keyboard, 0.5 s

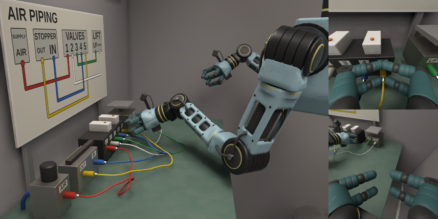R 176 208 1273, -80 57 -18, -22 0 98, 22, tips 19 -19 109, 19 19 109, -19 19 109, -19 -19 109. L -140 323 984, -90 40 18, 20 0 98, 0, tips 19 4 109, 19 -6 110, -19 -9 111, -19 10 111. Base. Camera 380, 0 25 97, 100 0 0

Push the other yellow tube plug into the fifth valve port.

R> x1 L> d5 r5 z21 thumb 0 21 8 index 0 -25 13 middle 0 -24 13 ring 0 24 13
